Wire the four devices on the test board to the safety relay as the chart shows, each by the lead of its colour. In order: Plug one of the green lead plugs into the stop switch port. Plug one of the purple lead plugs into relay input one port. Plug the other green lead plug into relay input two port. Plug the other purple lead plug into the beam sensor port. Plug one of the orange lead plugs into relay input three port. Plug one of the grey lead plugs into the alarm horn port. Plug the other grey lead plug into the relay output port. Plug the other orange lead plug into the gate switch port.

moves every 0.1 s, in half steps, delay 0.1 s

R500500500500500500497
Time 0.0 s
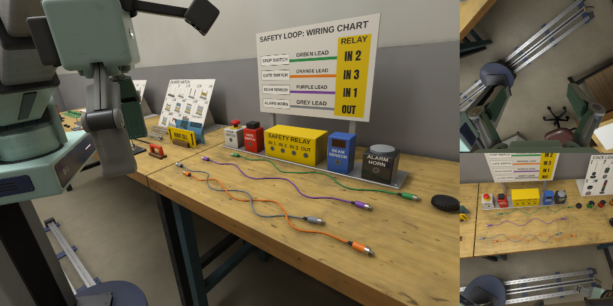C522 R469521311500600500521500402096e451472327

R502502520500494500500
R507504552500482500493
R512506590500470500500
R515508620500460500496
R516510637500456500500
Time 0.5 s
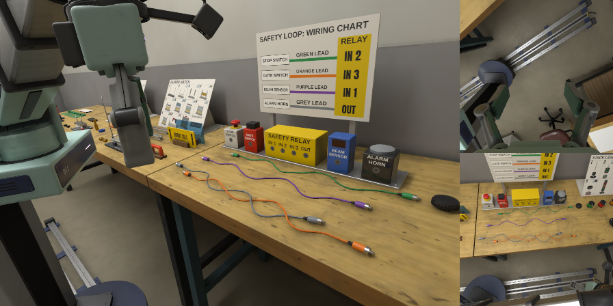C522 R470522322500600500534500406084e452473337

R518512644500452500496
R518512646500452500500
R518512646502450501496
R517512648502450501500
R519512648502450501496
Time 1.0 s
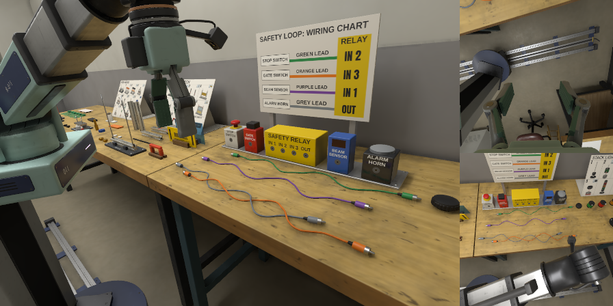C522 R474524351500600500563500422076e453476362

R519512648501452498500
R520512646501452498496
R518512646503452499500
R520512646502450501497
R519512648502450501500
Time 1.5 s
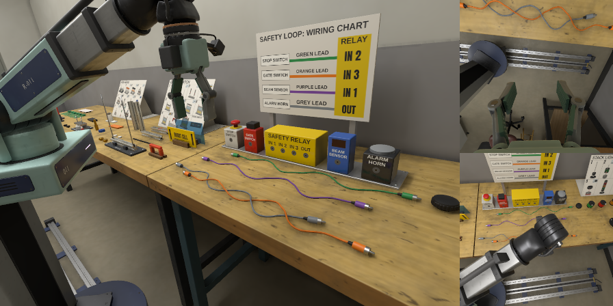C522 R477526380500600500585500447064e455478387

R519512648500450500496
R517512648502452501500
R518512646502452501495
R520512646502452501500
R520512646503450499497
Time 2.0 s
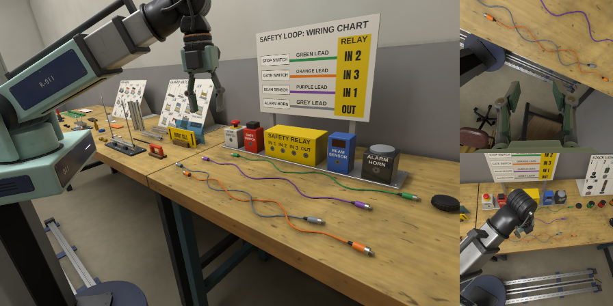C522 R481529409499600499598500478055e458480411

R519512648503450499500
R519512648503450499496
R519514648500452500500
R520516646500452500496
R518524644502452501500
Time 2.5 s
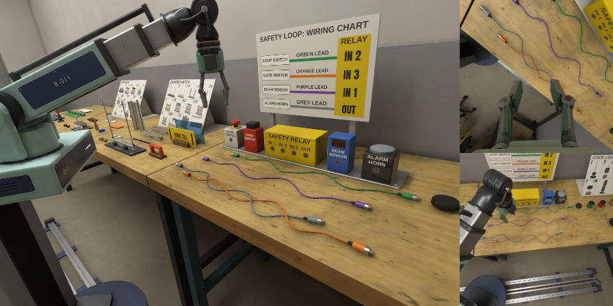C522 R484531438500600499599500512044e461482436

R519534642502450501496
R516548637502450501500
R516564631502450501492
R514582617503452499500
R514600603503452499500
